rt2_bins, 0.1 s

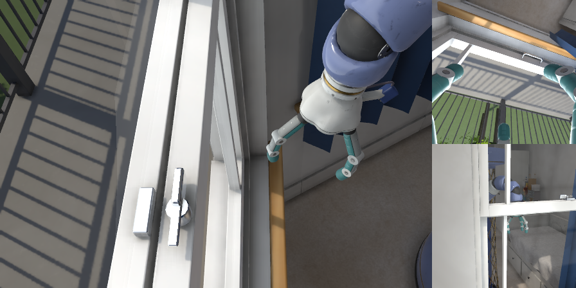R 788 116 1238, 21 4 -98, 18 98 8, 111, tips 0 -64 147, 55 32 147, -55 32 147. Camera 854 501 1844, 12 -54 -83, -99 -5 -11

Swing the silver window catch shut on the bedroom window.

0 131 138 144 131 122 123 67 128 126 128 127 127 128 129 127 128
